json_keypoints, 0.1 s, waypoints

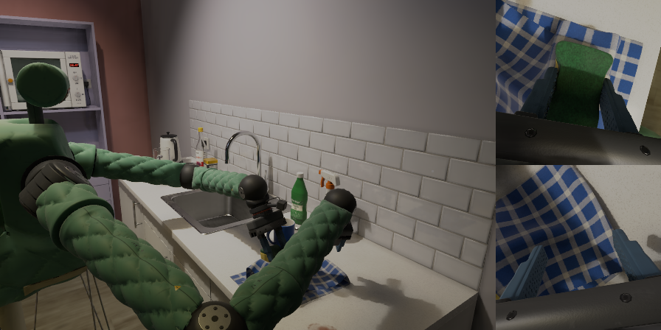R 763 -496 1017, 24 42 -87, 87 -50 0, 74. L 612 -453 1021, 10 -50 -86, -99 -6 -8, 46. Camera 50 -1160 1533, 52 81 -26, 84 -54 0
{"right": {"points": [734.5, -546.2, 1122.2, 722.5, -472.2, 1017.3, 804.0, -519.1, 1017.1]}, "left": {"points": [600.2, -393.0, 1124.5, 579.4, -454.9, 1018.5, 645.4, -450.7, 1023.8]}}

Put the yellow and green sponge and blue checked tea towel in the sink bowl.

{"right": {"points": [738.5, -525.9, 1085.0, 727.1, -452.0, 980.0, 808.5, -499.0, 980.1]}, "left": {"points": [600.2, -392.4, 1125.1, 580.1, -454.4, 1019.4, 644.1, -450.8, 1024.7]}}
